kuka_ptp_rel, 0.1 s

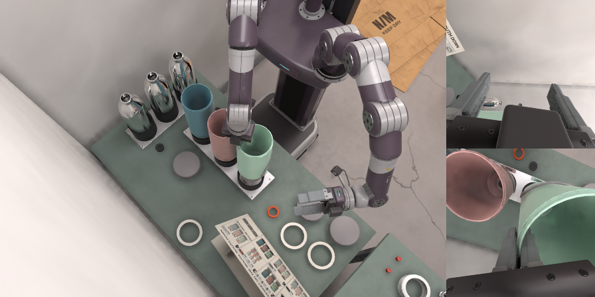R joints -41 49 7 81 -1 44 12, 429 125 412, 0 -1 -100, -49 87 -1, 9. L joints 58 49 39 66 -95 -91 107, 467 420 485, 80 -60 -1, -8 -13 99, 94. Torso joints 846. Base. Camera 754 446 1574, -22 -27 -94, -71 70 -4

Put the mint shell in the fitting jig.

R: PTP_REL {A1 -0.02, A2 0.00, A3 0.21, A4 0.20, A5 -0.34, A6 -0.55, A7 -0.15}
R: GRIP(0.0)
L: PTP_REL {A1 -0.89, A2 -0.36, A3 0.75, A4 0.18, A5 2.60, A6 1.46, A7 -2.92}
